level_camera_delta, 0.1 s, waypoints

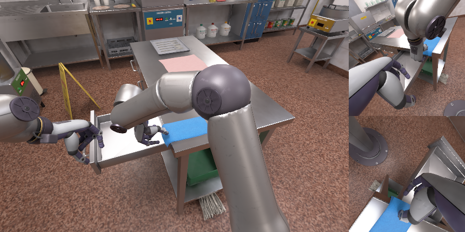R -56 536 443, 68 65 34, -67 74 -6, 20, tips 17 22 137, 25 80 138, 5 36 98, -11 31 88. L -254 441 305, 21 97 -12, -26 -7 -96, 24, tips 16 -20 137, 25 -83 138, 5 -36 98, -11 -31 88. Camera 1449, 0 69 73, 100 0 0

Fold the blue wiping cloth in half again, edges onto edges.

R504512513510502501495t500506499i500495500m500500498r500500499 L500500500500500500499t499500500i500500500m500500500r500500500
